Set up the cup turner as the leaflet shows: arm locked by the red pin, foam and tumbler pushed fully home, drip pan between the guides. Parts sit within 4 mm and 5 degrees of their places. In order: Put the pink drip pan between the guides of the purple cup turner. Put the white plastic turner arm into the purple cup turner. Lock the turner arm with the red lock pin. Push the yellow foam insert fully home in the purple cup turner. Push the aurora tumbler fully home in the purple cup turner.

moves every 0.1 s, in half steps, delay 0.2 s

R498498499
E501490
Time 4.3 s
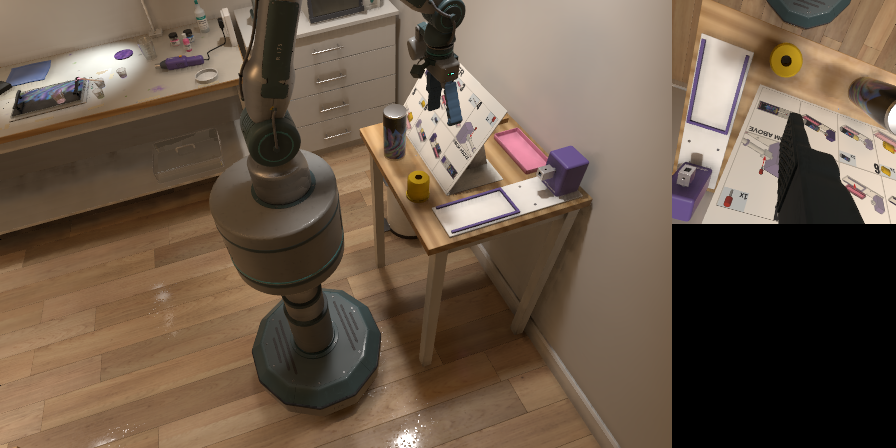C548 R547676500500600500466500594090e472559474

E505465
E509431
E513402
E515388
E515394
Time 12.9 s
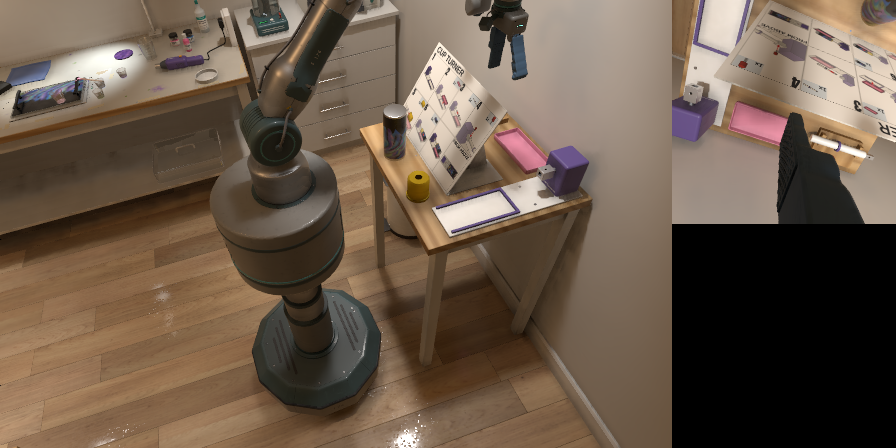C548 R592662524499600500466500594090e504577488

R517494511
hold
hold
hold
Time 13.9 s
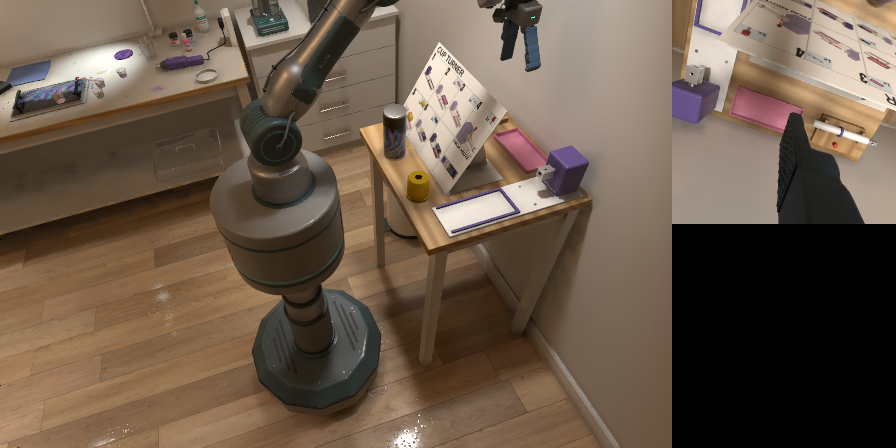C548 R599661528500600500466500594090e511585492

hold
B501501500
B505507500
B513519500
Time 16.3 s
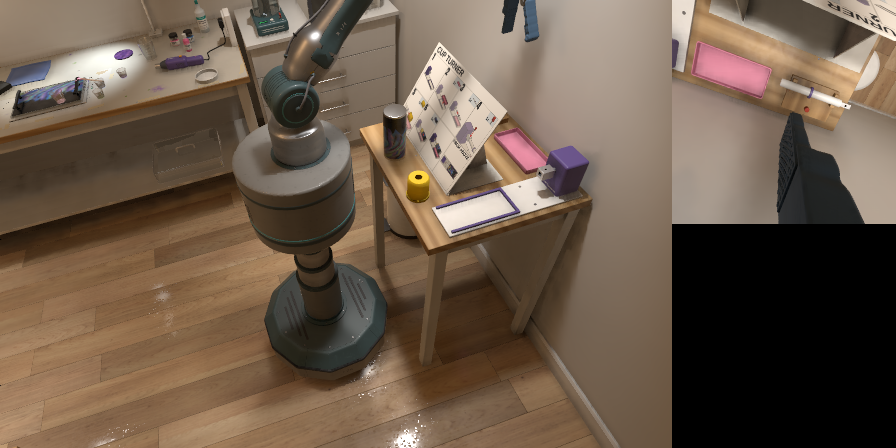C548 R608660563500600500466500594090e521585527

E500556
hold
hold
hold
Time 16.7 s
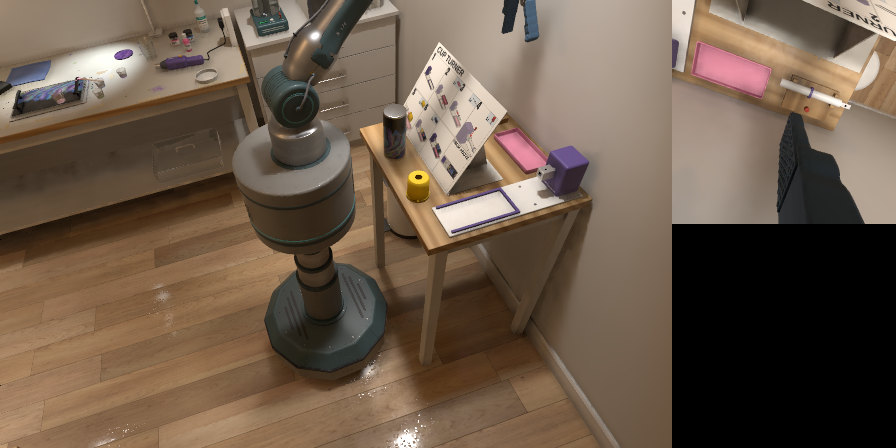C548 R608660563500600500466500594090e521585527

hold
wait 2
R501518498500500500460
R504540499500500500460
R510564497500502500460
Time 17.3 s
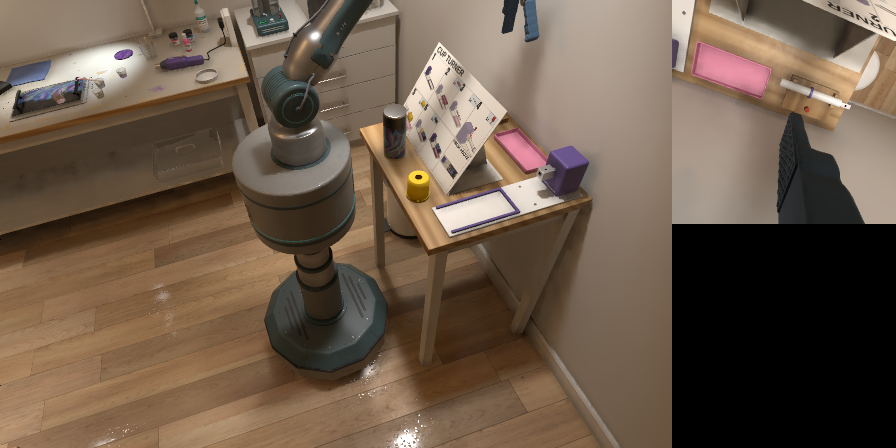C548 R608660563500600500466500594090e521585527

R513578494500502500462
R513586492500502500500
R513588494
R511588493501502498500
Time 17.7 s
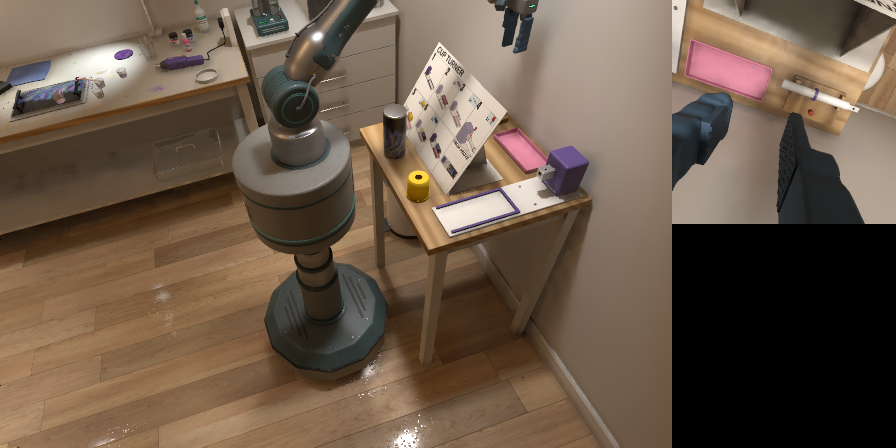C548 R610673563499600500467500594033e524588528

R511586493501502498500
R510588495501502498500
R510590495501502498500
R510588495
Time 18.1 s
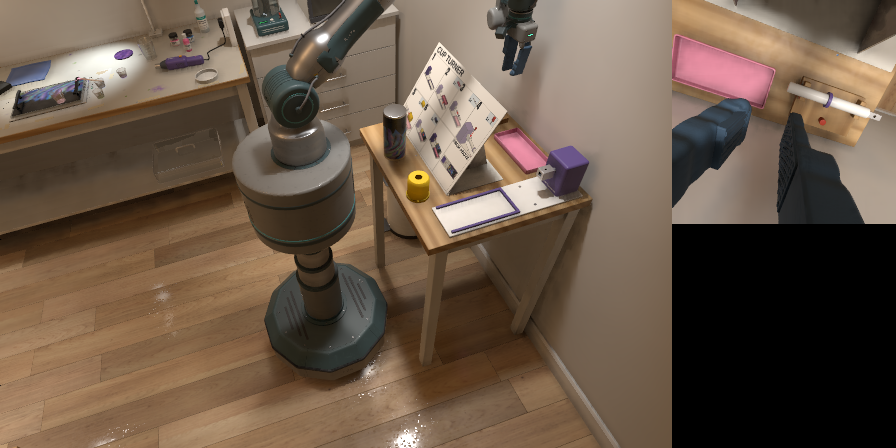C548 R613692561499600500468500595029e530595529

R509586492501502498500
R508586494
R510588495500502500500
R512588495500502500500
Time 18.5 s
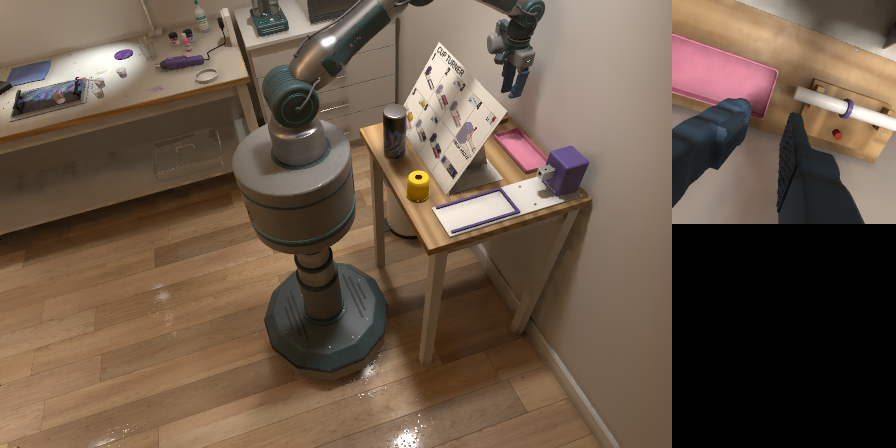C548 R616711561500600500469500595029e536604530

R511586493501502498500
R509570492501502498500
R506550494
R503526497
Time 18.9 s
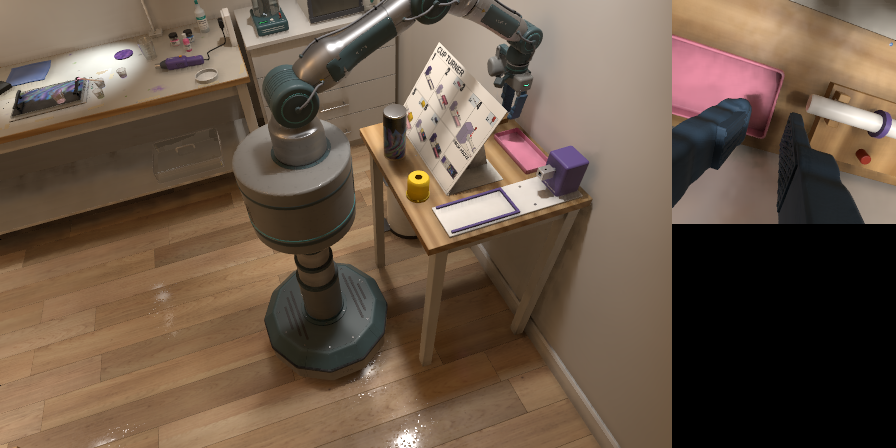C548 R619730560499600500471500596029e542616531

hold
hold
hold
hold
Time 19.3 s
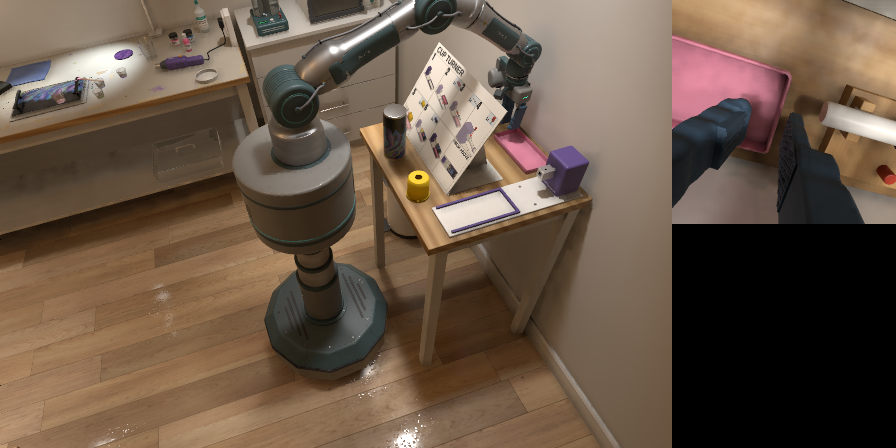C548 R620737559500600500471500596029e544622532

hold
R498496501
hold
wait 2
R498500499
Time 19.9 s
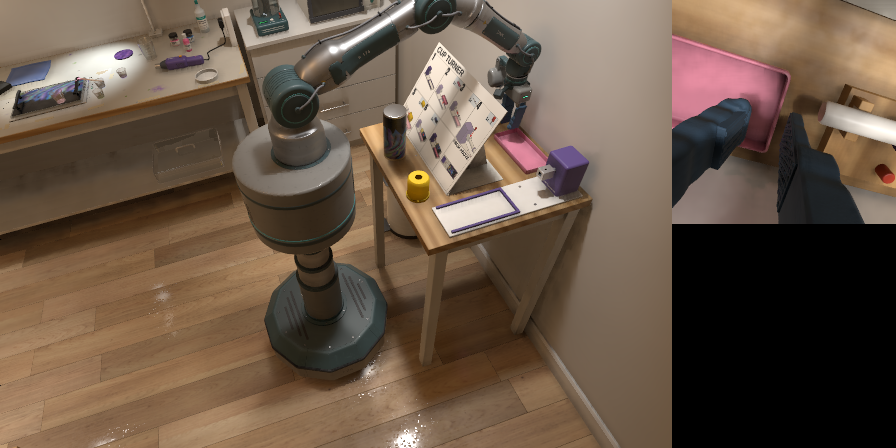C548 R620737559500600500471500596029e544621532

R498504499
R496508499
R497508497
R497508497
R499508498
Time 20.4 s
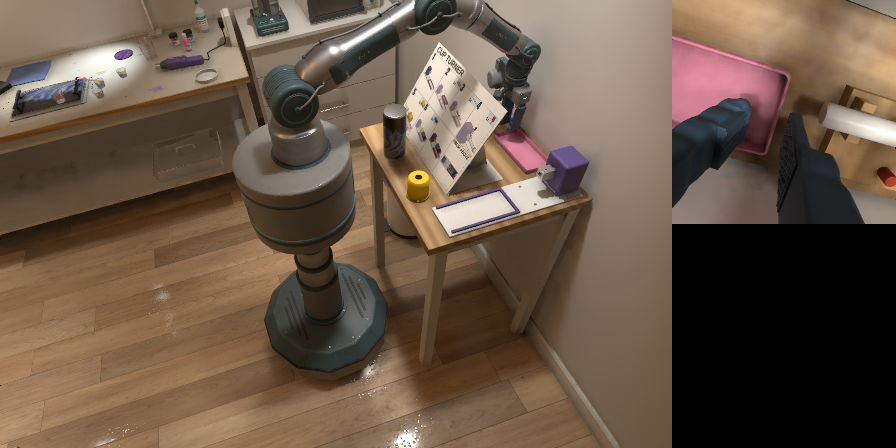C548 R620739559500600500471500596029e544622532

R498510499
R499510498
R497510497
R499508498501502498500
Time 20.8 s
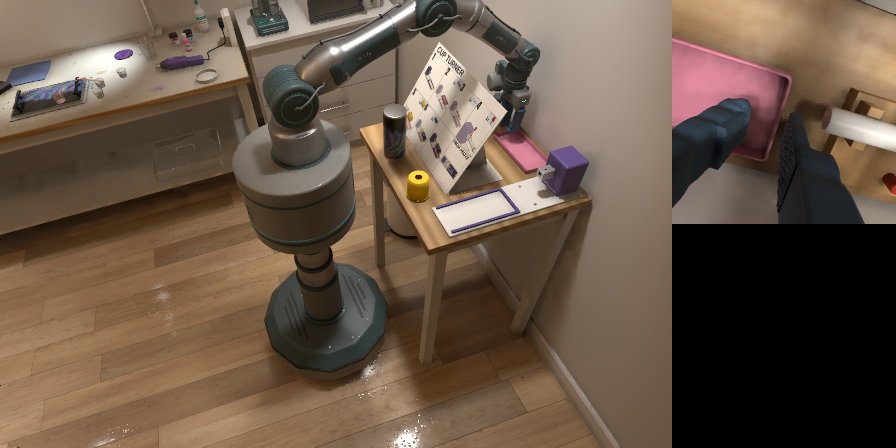C548 R620741559500600500471500596029e544624532

R498508499
R496508499
R496508499
R499508498
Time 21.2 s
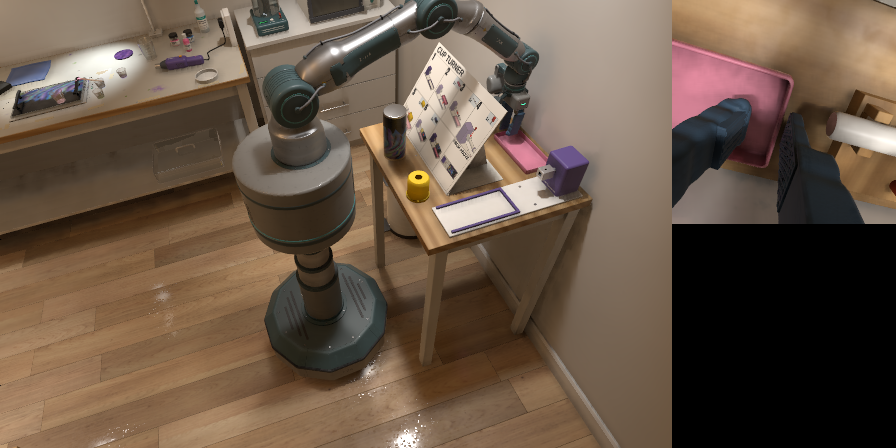C548 R620744558500600500472500596029e545625532

R499508498
R499510498
R499510498
R499510498
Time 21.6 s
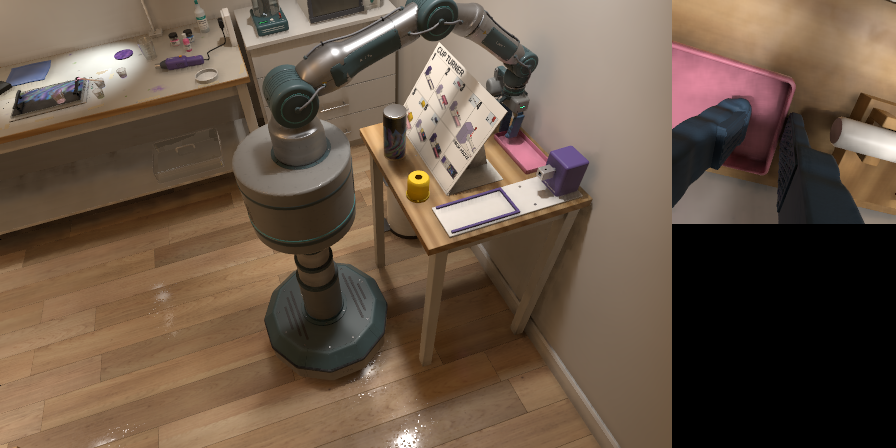C548 R620746558500600500472500596029e545626532

hold
hold
hold
hold
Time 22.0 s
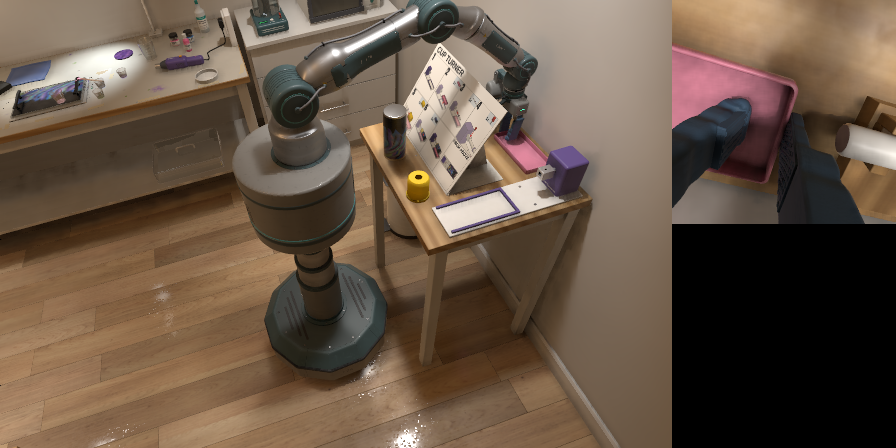C548 R620748558500600500472500596029e546628532

R498498499500500500472
hold
hold
hold
hold
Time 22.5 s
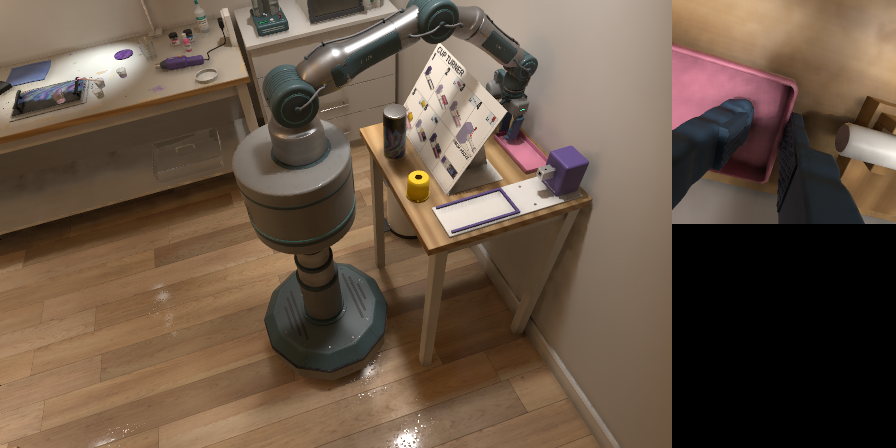C548 R620748558500600500472500596019e546628532

hold
hold
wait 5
R498490499
R498482499
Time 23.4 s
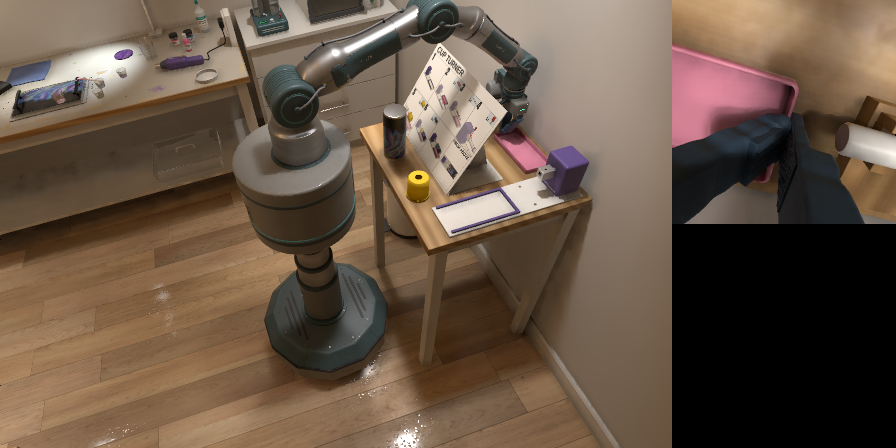C548 R620748558500600500472500596000e546628532

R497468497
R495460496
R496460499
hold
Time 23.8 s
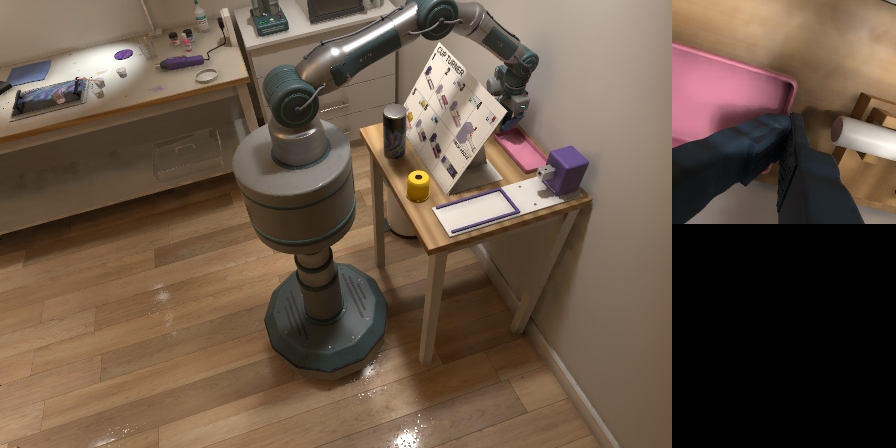C548 R620744558500600500472500596000e545626532

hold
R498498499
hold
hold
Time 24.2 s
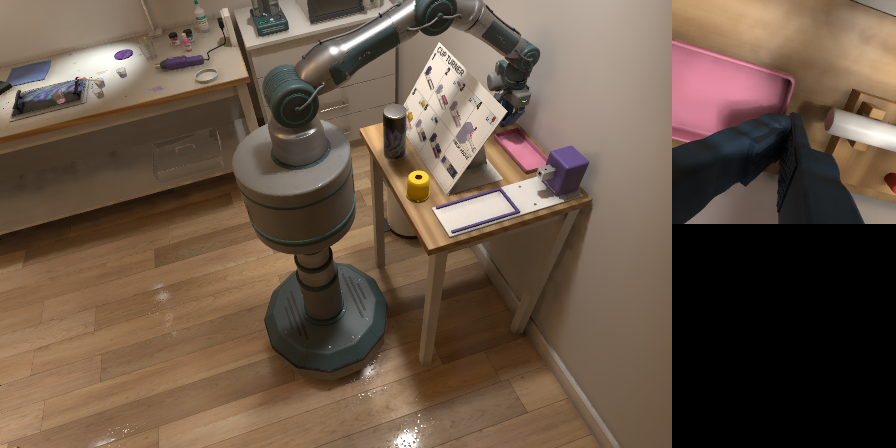C548 R620740558500600500472500596000e544623531

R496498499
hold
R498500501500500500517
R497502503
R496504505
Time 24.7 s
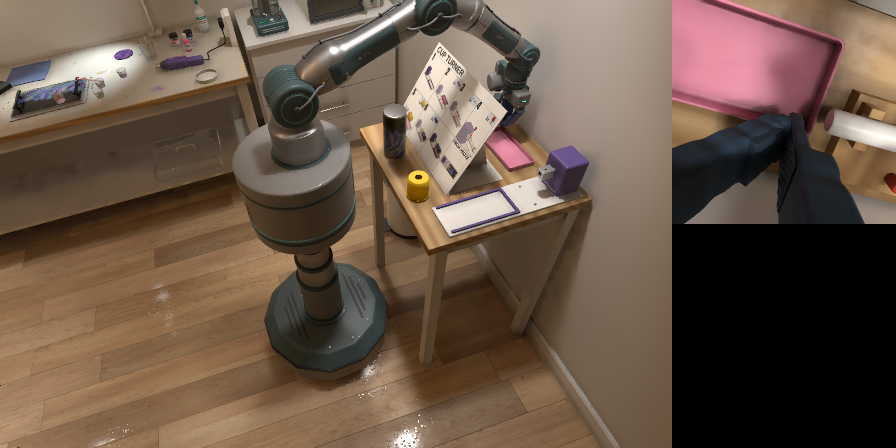C548 R620740558500600500472500596000e544622531

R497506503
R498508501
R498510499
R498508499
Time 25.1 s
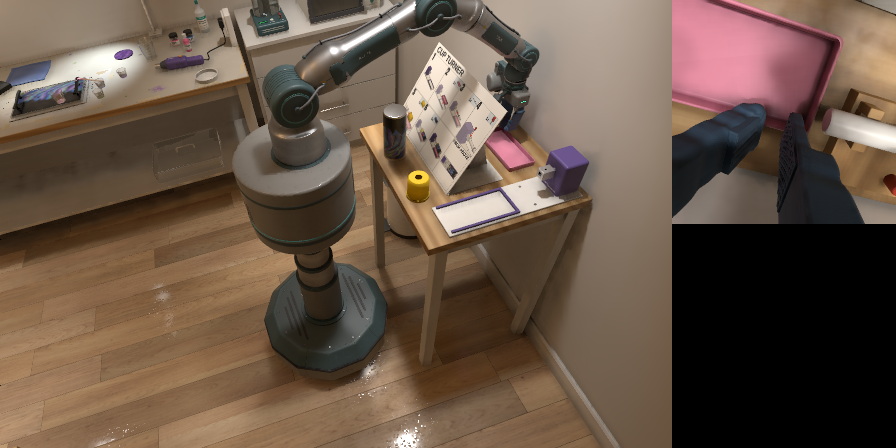C548 R620741559500600500472500596017e544624532

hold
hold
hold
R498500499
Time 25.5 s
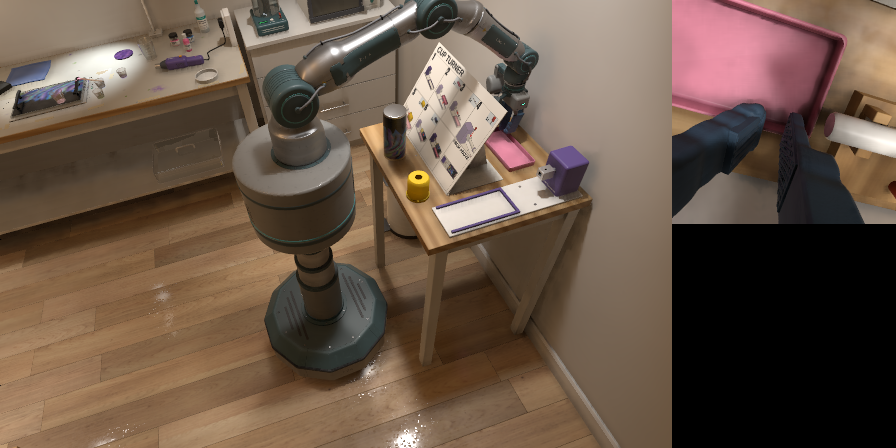C548 R620743559500600500472500596017e545625532

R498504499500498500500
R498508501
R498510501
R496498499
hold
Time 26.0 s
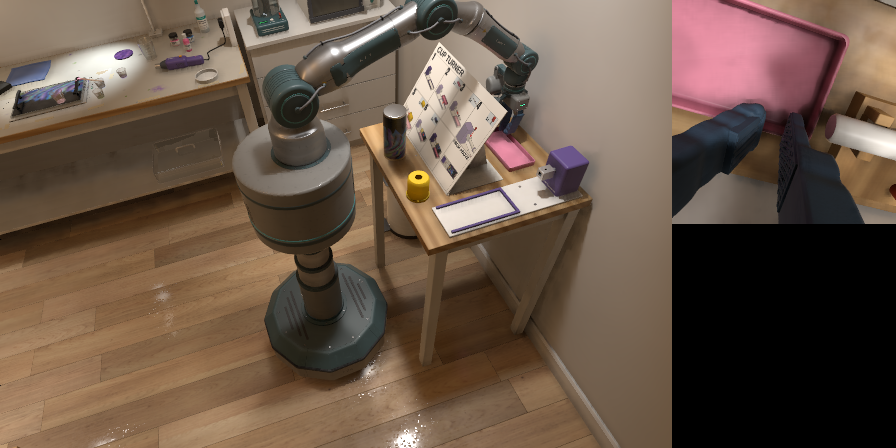C548 R620744559500600500471500596017e545626532

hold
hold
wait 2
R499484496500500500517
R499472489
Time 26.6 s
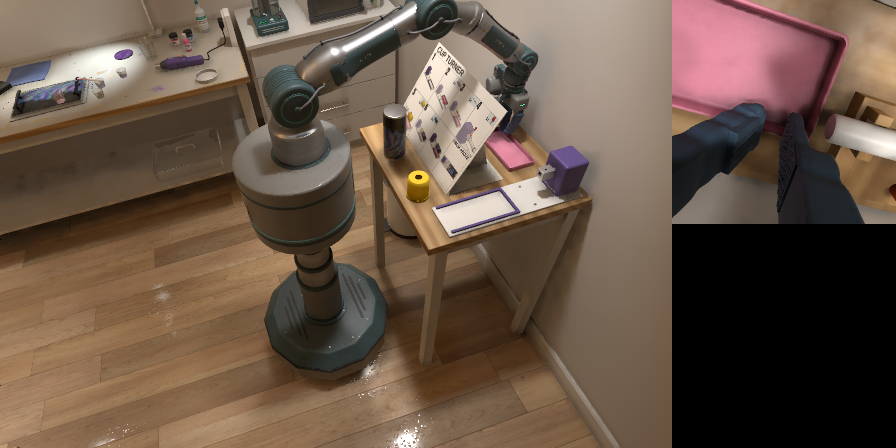C548 R620744559500600500471500596017e545626532

R503474478500494500500
R504486466500486500500
R508492448500478500500
R511492434500470500500
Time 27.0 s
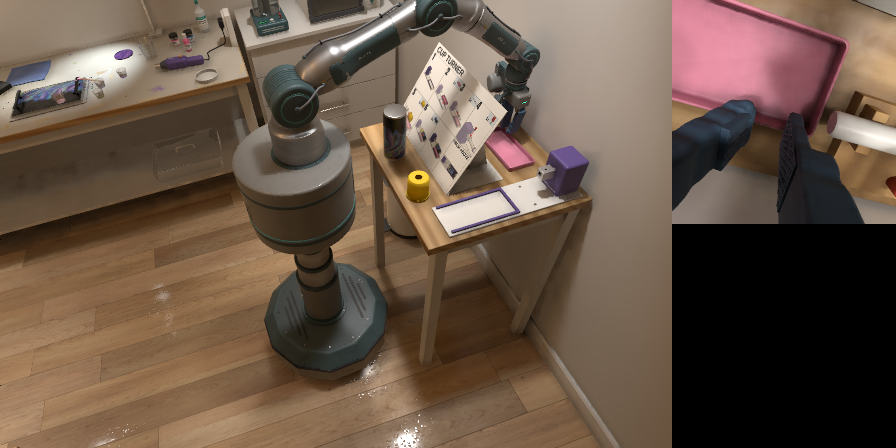C548 R620741557500600500470500595034e545623531

R513494425500468500500
R514494425500466500500
R513494427500466500500
R511492431500468500500
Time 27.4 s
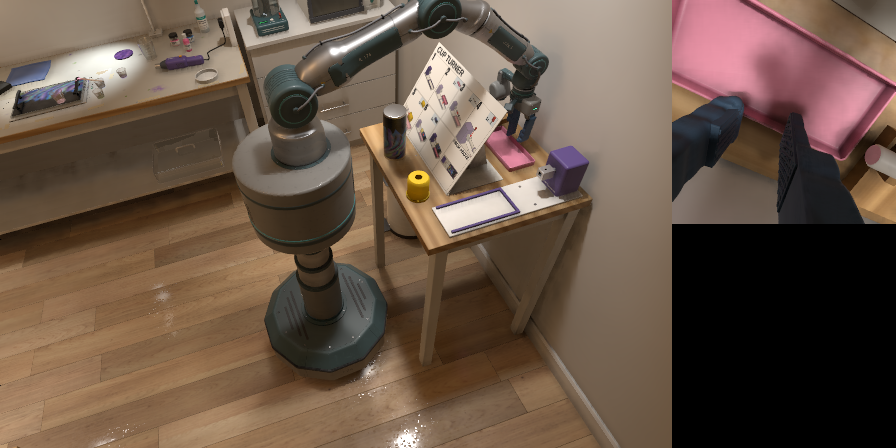C548 R622740544500600500452500587034e546621524

R512494429498468499500
R513494431498468499500
R509496443500474500500
R505496459500482500500
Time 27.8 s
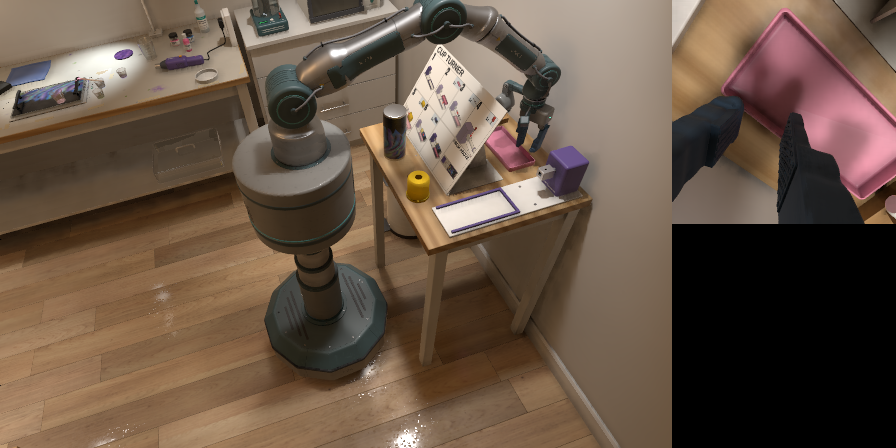C548 R626739529500600500432500573034e548620515

R501496480497490500500
R499496496
R497498502500500500500
hold
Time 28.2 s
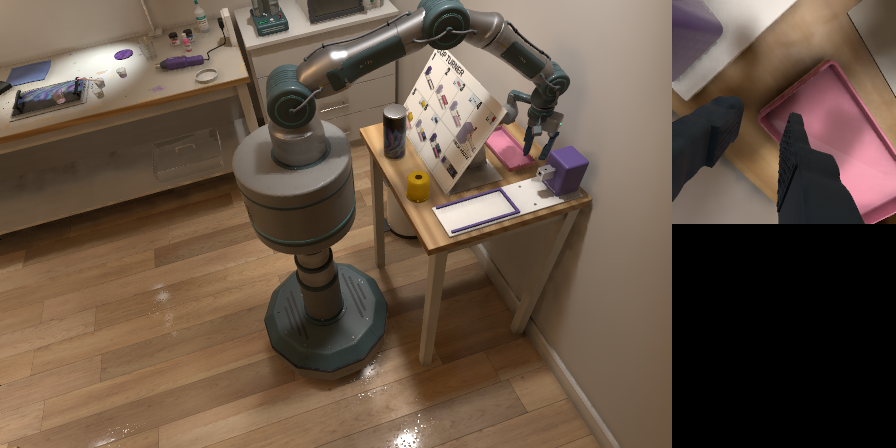C548 R628739520500600500422500562034e548621510

hold
hold
R497500500
R497506500
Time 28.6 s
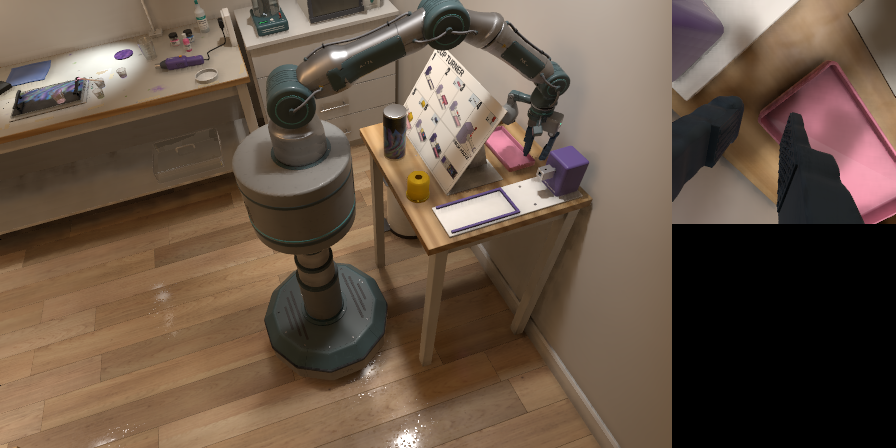C548 R628739520500600500422500562034e549621510

R497510500
R496510501499500498500
R496510501
R496510501
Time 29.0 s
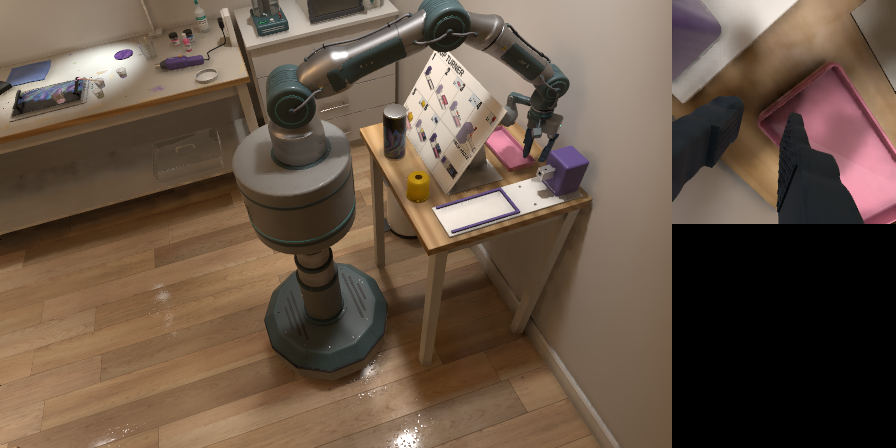C548 R628741520500600500422500562034e549622510

R497508500
R497508500
R498510501
R498510501
